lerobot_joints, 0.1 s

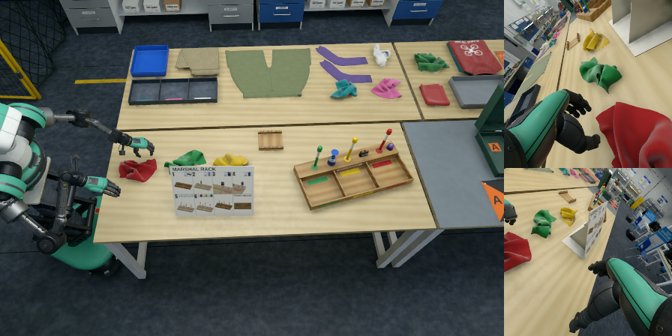R joints 50 37 -25 130 40 -114 45, 451 -168 256, 0 0 -100, 100 0 0, 96, tips 15 -12 123, 21 106 124, 4 106 125, -13 107 122, -28 104 102. L joints 46 33 -44 101 21 -86 54, 568 155 81, 0 0 -100, -98 -20 0, 49, tips 15 -15 124, 21 -79 126, 4 -80 125, -12 -80 122, -28 -81 109. Torso joints 259. Base. Camera 1069 -1027 1725, 5 53 -84, 100 -9 0
{"right_j1.pos": 49.6, "right_j2.pos": 36.9, "right_j3.pos": -24.7, "right_j4.pos": 130.3, "right_j5.pos": 39.9, "right_j6.pos": -113.7, "right_j7.pos": 44.6, "right_grip.pos": 100, "right_thumb_x.pos": 14.9, "right_thumb_y.pos": -12.0, "right_thumb_z.pos": 123.1, "right_index_x.pos": 21.1, "right_index_y.pos": 105.6, "right_index_z.pos": 124.2, "right_middle_x.pos": 3.9, "right_middle_y.pos": 106.2, "right_middle_z.pos": 125.3, "right_ring_x.pos": -12.5, "right_ring_y.pos": 106.7, "right_ring_z.pos": 121.6, "right_little_x.pos": -28.2, "right_little_y.pos": 104.4, "right_little_z.pos": 102.2, "left_j1.pos": 46.4, "left_j2.pos": 32.6, "left_j3.pos": -44.3, "left_j4.pos": 101.4, "left_j5.pos": 20.8, "left_j6.pos": -85.7, "left_j7.pos": 53.6, "left_grip.pos": 51, "left_thumb_x.pos": 15.2, "left_thumb_y.pos": -15.2, "left_thumb_z.pos": 124.4, "left_index_x.pos": 21.2, "left_index_y.pos": -78.7, "left_index_z.pos": 125.6, "left_middle_x.pos": 4.3, "left_middle_y.pos": -79.8, "left_middle_z.pos": 125.3, "left_ring_x.pos": -12.4, "left_ring_y.pos": -79.8, "left_ring_z.pos": 121.7, "left_little_x.pos": -27.6, "left_little_y.pos": -81.3, "left_little_z.pos": 109.3, "t1.pos": 259.3, "forward.pos": 0.0, "left.pos": 0.0, "turn_left.pos": 0.0}

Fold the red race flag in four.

{"right_j1.pos": 49.6, "right_j2.pos": 36.9, "right_j3.pos": -24.7, "right_j4.pos": 130.3, "right_j5.pos": 40.0, "right_j6.pos": -113.7, "right_j7.pos": 44.6, "right_grip.pos": 100, "right_thumb_x.pos": 14.9, "right_thumb_y.pos": -11.9, "right_thumb_z.pos": 123.1, "right_index_x.pos": 21.1, "right_index_y.pos": 105.6, "right_index_z.pos": 124.3, "right_middle_x.pos": 3.9, "right_middle_y.pos": 106.2, "right_middle_z.pos": 125.3, "right_ring_x.pos": -12.6, "right_ring_y.pos": 106.7, "right_ring_z.pos": 121.6, "right_little_x.pos": -28.2, "right_little_y.pos": 104.3, "right_little_z.pos": 102.2, "left_j1.pos": 46.2, "left_j2.pos": 31.4, "left_j3.pos": -44.7, "left_j4.pos": 100.7, "left_j5.pos": 18.7, "left_j6.pos": -87.1, "left_j7.pos": 56.3, "left_grip.pos": 48, "left_thumb_x.pos": 15.2, "left_thumb_y.pos": -19.2, "left_thumb_z.pos": 124.4, "left_index_x.pos": 21.2, "left_index_y.pos": -75.7, "left_index_z.pos": 125.6, "left_middle_x.pos": 4.3, "left_middle_y.pos": -77.8, "left_middle_z.pos": 125.3, "left_ring_x.pos": -12.4, "left_ring_y.pos": -79.0, "left_ring_z.pos": 121.7, "left_little_x.pos": -27.6, "left_little_y.pos": -80.3, "left_little_z.pos": 109.3, "t1.pos": 259.3, "forward.pos": 0.0, "left.pos": 0.0, "turn_left.pos": 0.0}
